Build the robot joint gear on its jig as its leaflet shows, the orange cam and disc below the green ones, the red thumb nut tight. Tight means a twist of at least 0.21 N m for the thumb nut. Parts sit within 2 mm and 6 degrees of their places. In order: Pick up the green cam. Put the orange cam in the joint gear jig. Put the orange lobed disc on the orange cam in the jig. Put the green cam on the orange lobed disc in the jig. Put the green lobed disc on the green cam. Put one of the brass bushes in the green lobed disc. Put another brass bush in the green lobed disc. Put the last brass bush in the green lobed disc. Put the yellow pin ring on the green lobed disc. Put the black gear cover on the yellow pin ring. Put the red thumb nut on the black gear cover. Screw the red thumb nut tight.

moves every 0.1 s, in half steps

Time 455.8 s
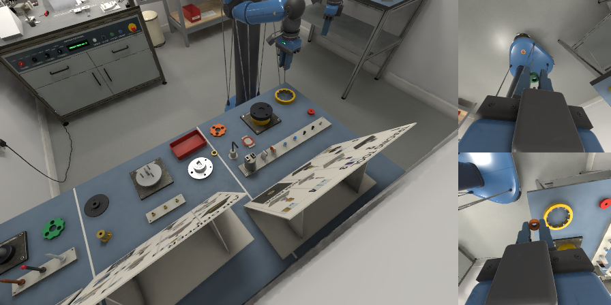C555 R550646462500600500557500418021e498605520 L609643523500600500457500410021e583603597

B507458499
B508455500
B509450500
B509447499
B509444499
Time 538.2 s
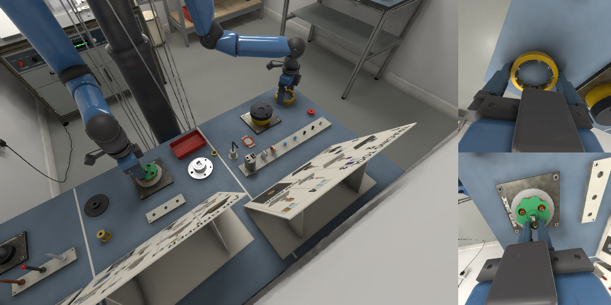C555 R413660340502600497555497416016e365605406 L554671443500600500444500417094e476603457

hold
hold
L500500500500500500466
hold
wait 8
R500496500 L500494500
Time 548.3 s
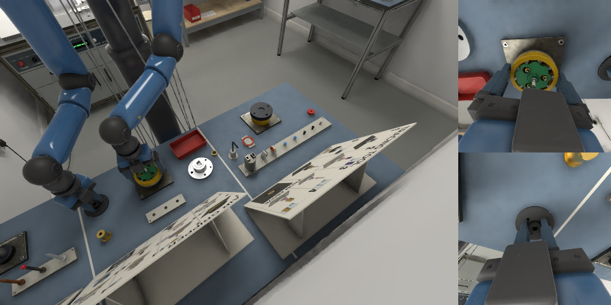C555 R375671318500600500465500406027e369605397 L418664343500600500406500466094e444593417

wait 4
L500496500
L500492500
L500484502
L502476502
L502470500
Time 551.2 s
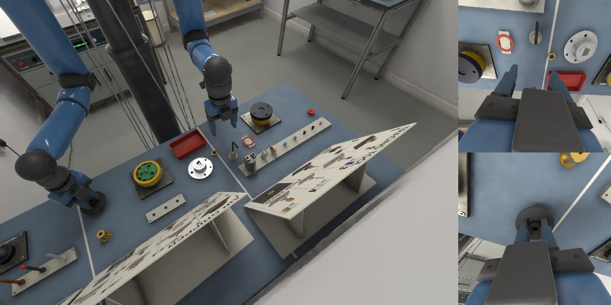C555 R375665318500600500465500406027e369605398 L488646377500600500411500455068e462604450

R506466501500508500500 L600500543500486500495
R513466507500512500500 L599502545500486498500
R524464515500514500500 L599504547500484498495
R533466520500516500500 L597504545500484498500
R538472523500520500500 L597506545500484498495
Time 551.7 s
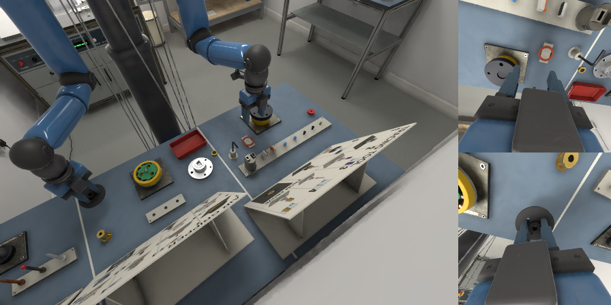C555 R381655321499600500454500411027e369605399 L515647389499600500418499443058e467604450

R540480524500522500500 L598508543500484498500
R540486524500522498500 L596510540500484498495
R542488526500522498500 L590512539502484498500
R544490528502522500500 L584512538502484498500
R545492529502522500500 L583512536500484498500
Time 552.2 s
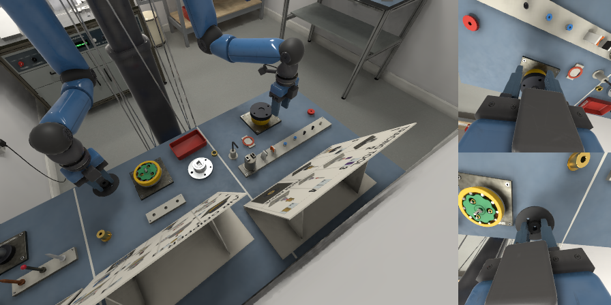C555 R392651328499600500436499424027e368605403 L541650401499600500428500431048e477602447

R548494527500522498500 L581512533500486498500
R547494529500522498500 L576512530500486498500
R547494529500522500500 L568514529500488498497
R548496527500518500500 L564514528500490498500
R546496525500516498500 L562514526500490500500
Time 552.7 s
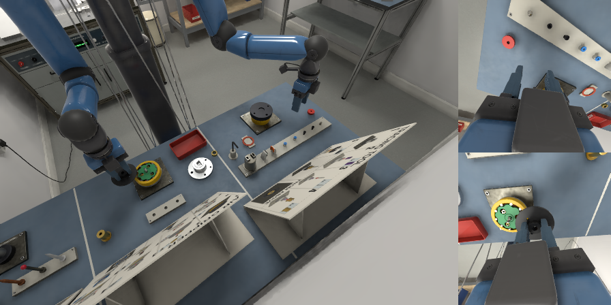C555 R406650336499600500421499438027e367605404 L561654410500600500437500422045e489598445

R544498525500514498500 L559522523500490500500
R542500524500510498500 L555532522500492498500
R539506521500506498500 L545536521500494498500
R533510518500504500500 L536534515500496498500
R520514512 L522532510
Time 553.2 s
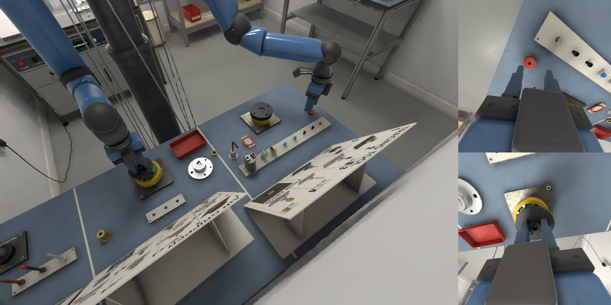C555 R417651342499600500416499446027e367605403 L575662415500600500442500418045e501593444

R507516505 L511530506500498500500
R500518502 L506526503
R498520502 L504522503
R498516500 L504516501
R500508500 L502510500
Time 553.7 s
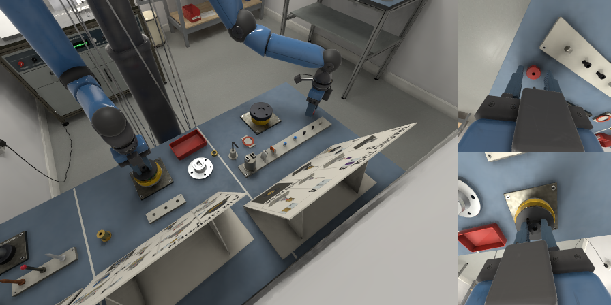C555 R418656343500600500416500446027e366605403 L577669416500600500443500418045e505591443

R500504500
hold
hold
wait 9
R502500500
R502502500
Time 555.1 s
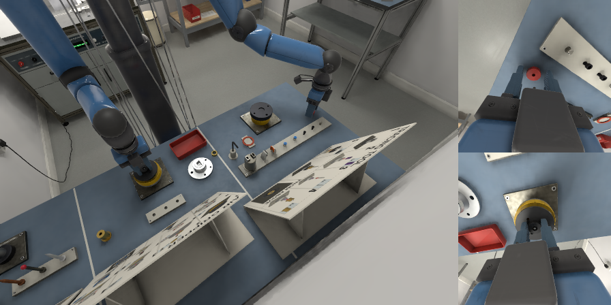C555 R418656343500600500416500446027e366605403 L577670416500600500443500418045e505591443

R500502500
R500502502
R500502502
R500502500
R500504500
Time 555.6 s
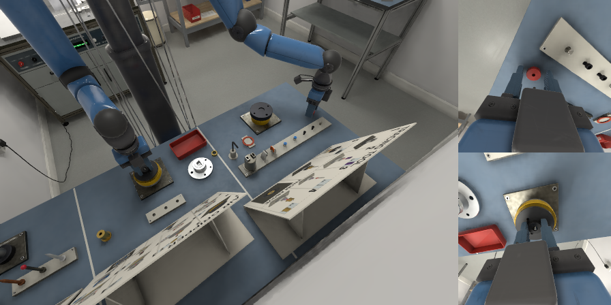C555 R418657343500600500416500446027e366605403 L577670416500600500443500418045e505591443

R500504500 L500500500
R500504500
R500504500
hold
R500502500
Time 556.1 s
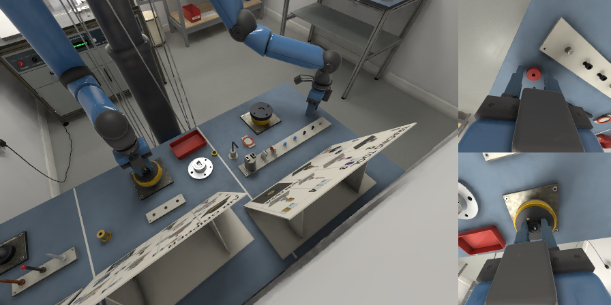C555 R418658343500600500416500446027e366605403 L577670416500600500443500418045e505590443

R500504500
hold
hold
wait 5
R500502500 L500500500500500500497
R500500500500500500515 L500502500500498500500
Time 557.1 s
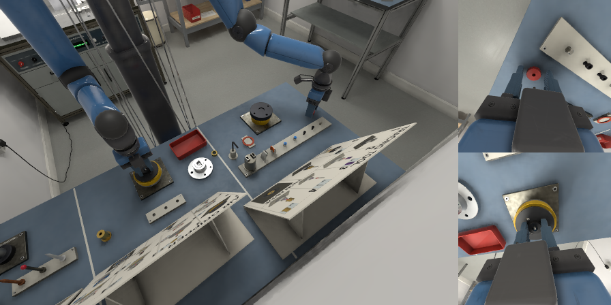C555 R418658343500600500416500446027e366605403 L577670416500600500443500418045e505591443

L502504500500496500500
L502504500500496500500
L502504502500496500496
hold
hold
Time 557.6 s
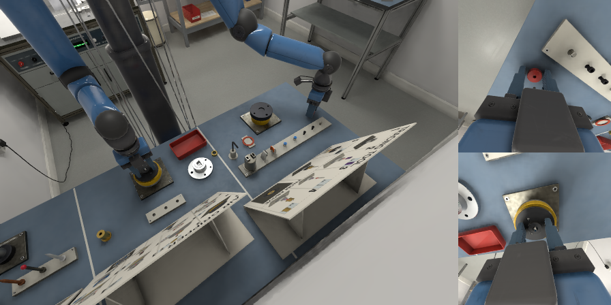C555 R418658343500600500416500446042e366605403 L578671417500600500446500416038e506590443

L500500500500500500462
hold
hold
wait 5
R500494500 L500496500
R500490500 L500490500
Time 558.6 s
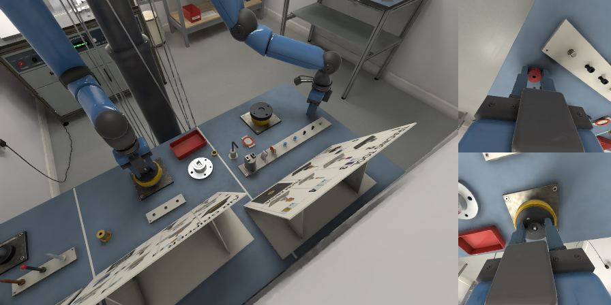C555 R418658343500600500416500446042e366605403 L578671417500600500446500416029e506590443

R500482500 L498482500
R498474500 L496476499
R493470497 L498470498
R485470493 L498466498
R474476489 L493462497
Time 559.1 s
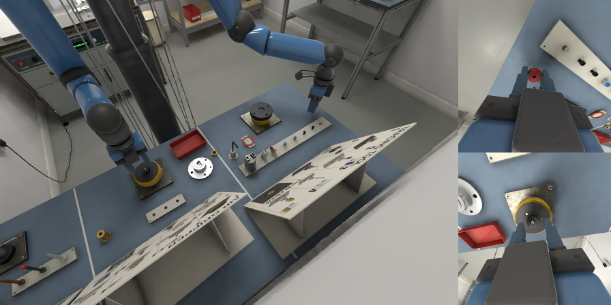C555 R416651342500600500416500446042e366605403 L577664416500600500446500416029e503591444

R462482485 L485460493
R451484479 L472458489500498500500
R440486473502498500500 L458458484500496500500
R430490471500496500500 L449464478500494500500
R426494470500494500500 L444472475500492500500
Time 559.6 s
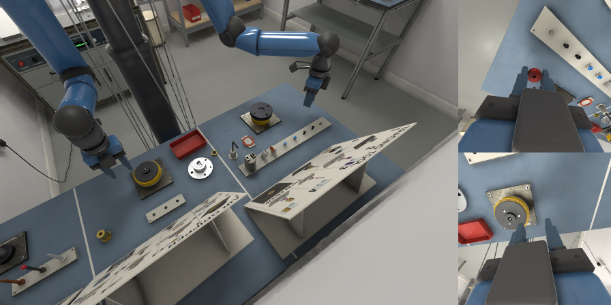C555 R402647335500600500417501444042e366605405 L568653413501600500448500414029e495596444

R428496470500492500500 L438480474500490500500
R432498471500490502500 L434486473500488502500
R432500473500488502500 L430490473500488502500
R432500473500486502500 L424490472500486500500
R434500473500486502500 L418492468500482500500
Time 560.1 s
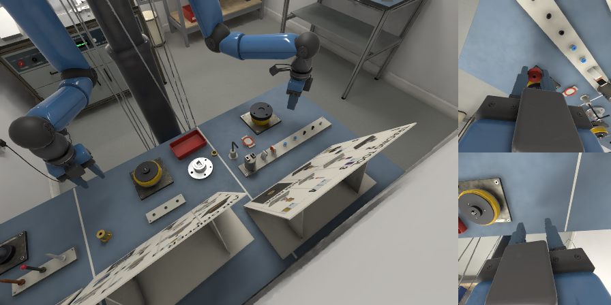C555 R383646328501600501423501436042e368605404 L549648405501600500459501409029e481601446

R435500476500486502500 L417492466500482502500
R437500476498484502500 L413490465500482502500
R439500478500484500500 L409490463500480500500
R442500481500486500500 L407492462500478502500
R446500482500486502500 L406494460498478502500
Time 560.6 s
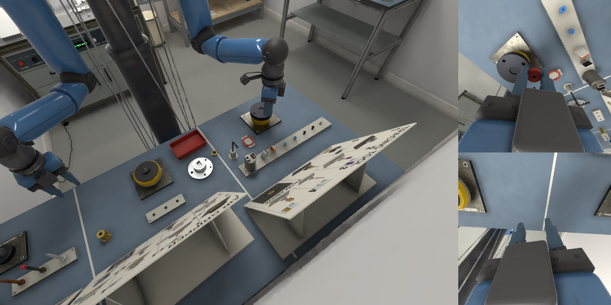C555 R365646321501600501433501426042e369605399 L524646395501600501477501403029e469604450

R452500483500486502500 L404496460498478502500
R460498484500488502500 L402498459500476502500
R468498488500490502500 L402498459500476502500
R473500491500492500500 L404498460500476500500
R481500494 L405498456500476500500
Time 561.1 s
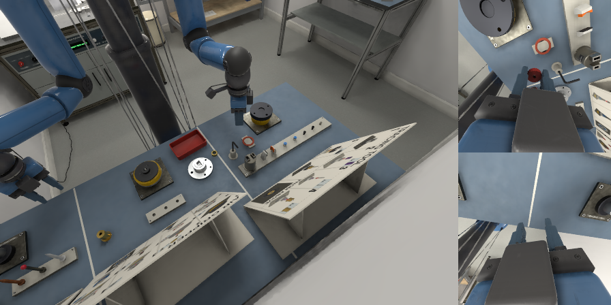C555 R355646318500600501442501419042e368605394 L497645384501600501500501400029e462605453

R489500496500498500500 L405500452500476502500
L407500452498476502500
L409498454498476502500
L409498454500476502500
R500498502 L411500455500476502500
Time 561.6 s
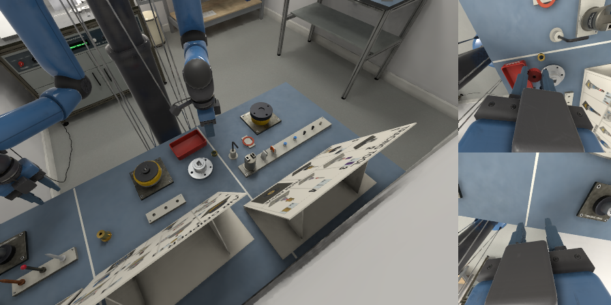C555 R353646317500600501443501418042e368605393 L471645371501600501523501403029e460604448

L413500453498478502500
L415500454498480502500
L419500456500480502500
L422500459500480502500
L426500462500482500500
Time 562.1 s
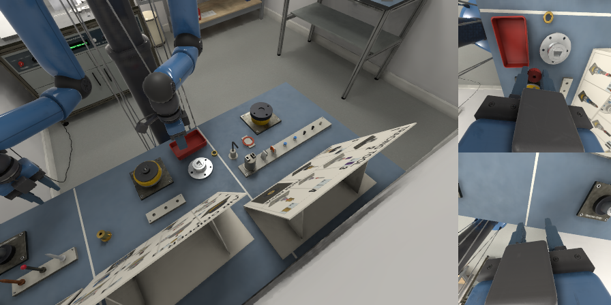C555 R353646317500600501442501418042e368605393 L448645360501600500542500409029e456602437

L430502462500484500500
L435504466500486502500
L441504467500486502500
L445502467498488502500
L447500468498492500500
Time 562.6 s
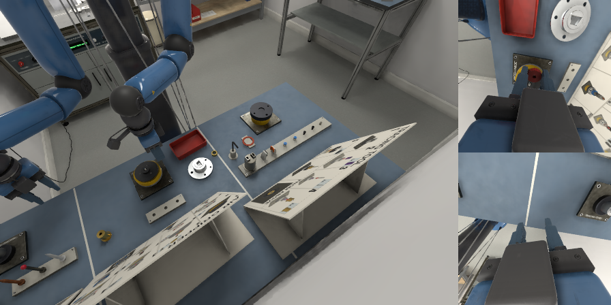C555 R353646317500600501442501418042e368605393 L430646350500600500554500416029e450598426

L449504470500494500500
L453510471500494500500
L464512477
L475512483
L487516492
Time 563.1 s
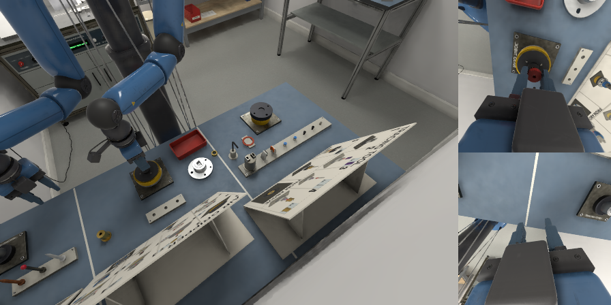C555 R353646317500600501442501418042e368605393 L419649343501600501558500418029e444594418

L494518497
L498516500
L500510502
hold
R500500500
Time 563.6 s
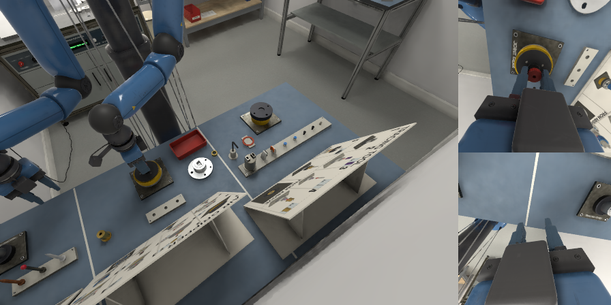C555 R353646317500600501442501418042e368605393 L418653343501600500558500418029e444593418

hold
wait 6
L500500500500500502500
L500500502
L501502504
L499504504
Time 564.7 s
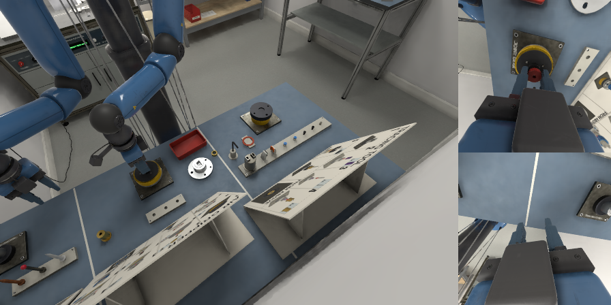C555 R353646317500600501442501418042e368605393 L418653343500600500557500418029e444594419

hold
L498502500
L500504500
L500504500
L500500500
hold
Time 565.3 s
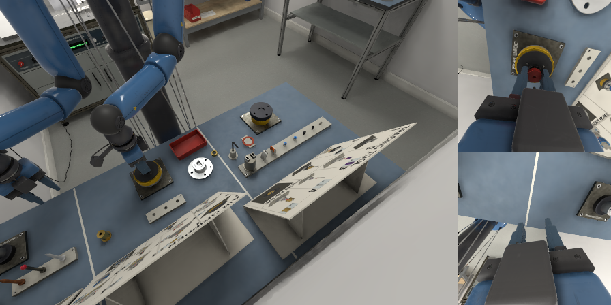C555 R353646317500600501442501418042e368605393 L418654343500600500557500418028e444594419

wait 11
L500502500
hold
L500504500500502500500
L500504500500516500500
L500504500500534500500
L500504500500554500500
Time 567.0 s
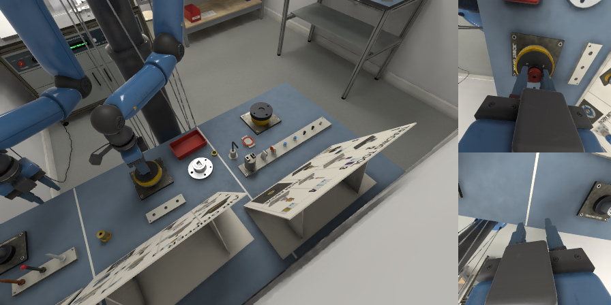C555 R353646317500600501442501418042e368605393 L418654343500600500547500411028e444594418

L500504502500572502500
L500504502500580502500
L500504502500582500500
L500504502500584500500
L500502502500584500500
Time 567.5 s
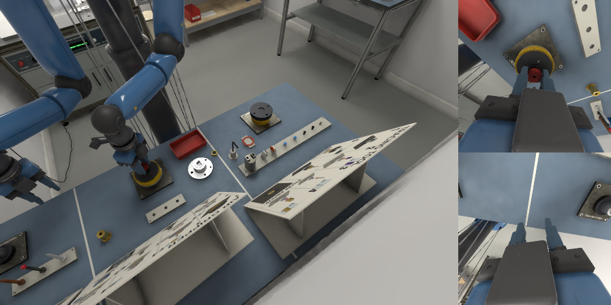C555 R353646317500600501442501418042e368605393 L418654343499600500475500403029e444594419

L500504502500584500500
L499504504500584500500
L499504504500584500500
L499504504500584500500
L499504504500586500500
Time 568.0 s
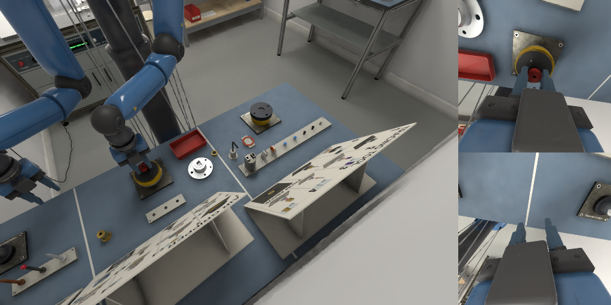C555 R353646317500600501442501418042e368605393 L418654343500600500413500451029e444594418

L501504504500584500500
L501504504502584498500
L501504504502584498500
L501504504500584500500
L501504504500584500500
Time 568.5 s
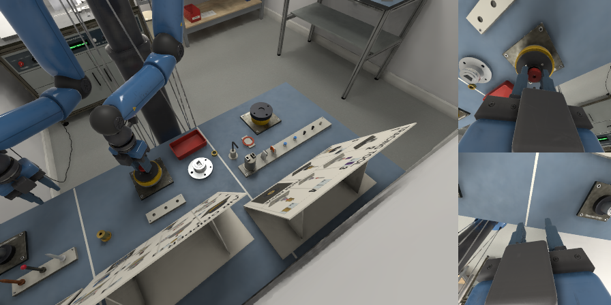C555 R353646317500600501442501418042e368605393 L418654343500600500404500528028e444594418

L501504504500584500500
L503506505502584500500
L503504505502584498500
L504504503500584498500
L504506503500584500500
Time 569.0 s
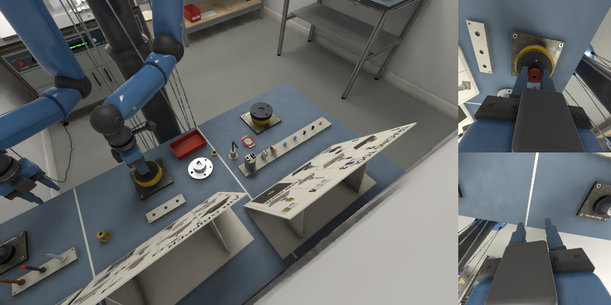C555 R353646317500600501442501418042e368605393 L418654343500600500453500588028e444594418

L504506503500584500500
L504504503500584498500
L504504503500584498500
L504504503500584498500
L504504503500584498500
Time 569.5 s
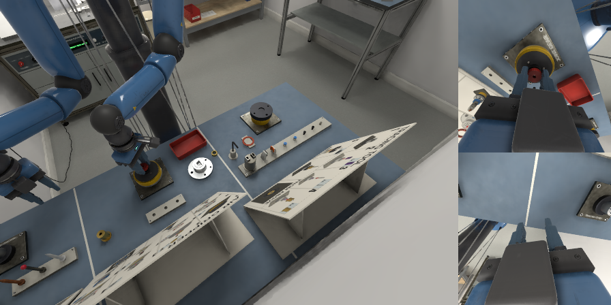C555 R353646317500600501442501418042e368605393 L418654343500600500531500595028e444594419

L504504501500584500500
L504504501500584500500
L504504501500584498500
L504504501500580500500
L502506500500572500500
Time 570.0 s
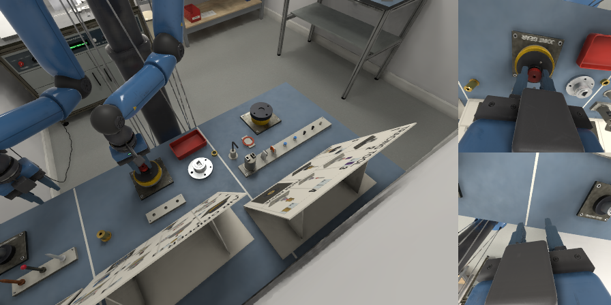C555 R353646317500600501442501418042e368605393 L418654343500600500589501545028e444594419

L502504500500552500500
L502504500500526500500
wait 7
L502500500
hold
hold
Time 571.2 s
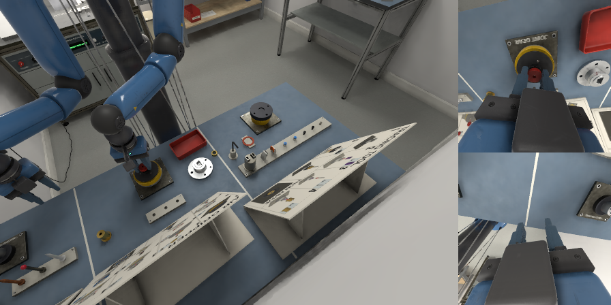C555 R353646317500600501442501418042e368605393 L418654343500600500597500522028e444594419

hold
L502498500
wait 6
L502498500500500498504
hold
hold
hold
hold
hold
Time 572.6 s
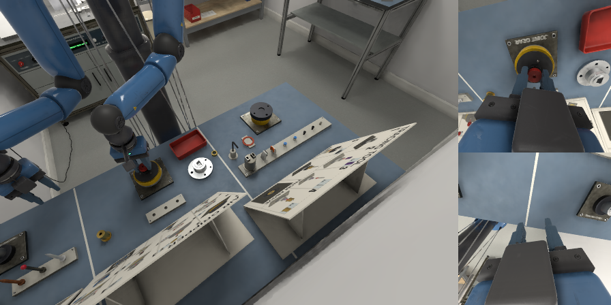C555 R353646317500600501442501418042e368605393 L418654343500600500597500522028e444594419

hold
hold
L500500500500500500516
hold
hold
L500498500
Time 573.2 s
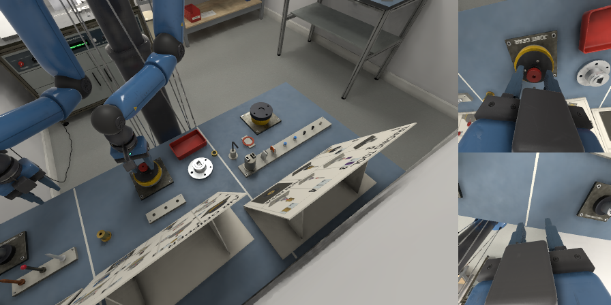C555 R353646317500600501442501418042e368605393 L418654343500600500597500522044e444594419

hold
hold
hold
L500500502500476500500
L500500502500432500500
L500500500500404500500
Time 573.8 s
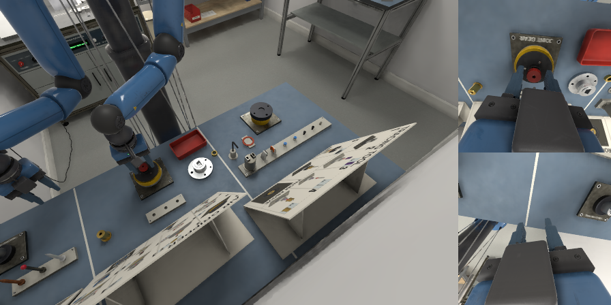C555 R353646317500600501442501418042e368605393 L418654343500600500584500554044e444594419

L500500498500396500500
L500498500500394500500
L500498500500394500500
L500500500500394500500
L500500500500394502500
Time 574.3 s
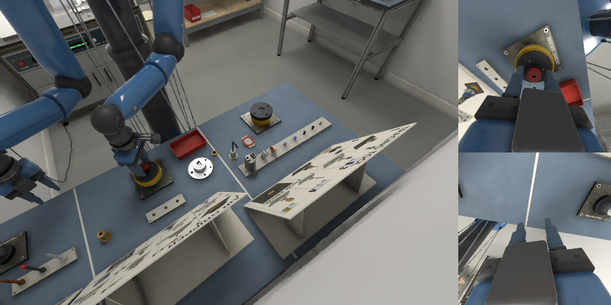C555 R353646317500600501442501418042e368605393 L418654343500600500498500600044e444594419

L500500502500394502500
L500500502500396500500
L500500500500396500500
L500500500500394500500
L500500500500394500500
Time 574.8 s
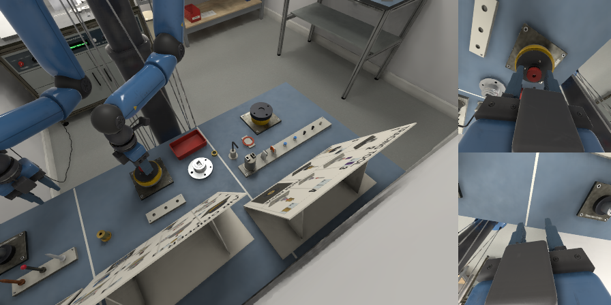C555 R353646317500600501442501418042e368605393 L418654343500600499414501551044e444594419

L500498500500394500500
L500498500500394502500
L500500500500406502500
L500500500500444500500
hold
